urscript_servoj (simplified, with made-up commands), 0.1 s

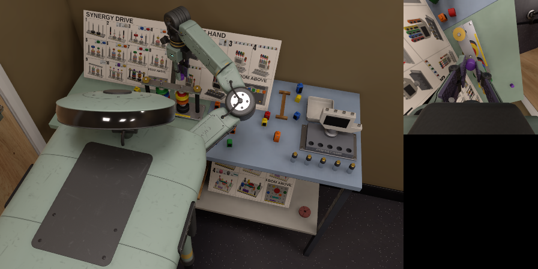R joints 50 112 -67 98 -64 107 -9, 677 33 215, 0 0 -100, -91 41 0, 20. Torso joints 575. Base. Camera -315 -307 1175, 59 15 -79, 25 -97 0
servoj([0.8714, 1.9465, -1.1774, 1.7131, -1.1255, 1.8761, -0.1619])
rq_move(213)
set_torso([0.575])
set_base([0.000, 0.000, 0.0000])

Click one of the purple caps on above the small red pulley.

servoj([0.8724, 1.9357, -1.1862, 1.7292, -1.1338, 1.8642, -0.1543])
rq_move(255)
set_base([0.000, 0.000, 0.0001])
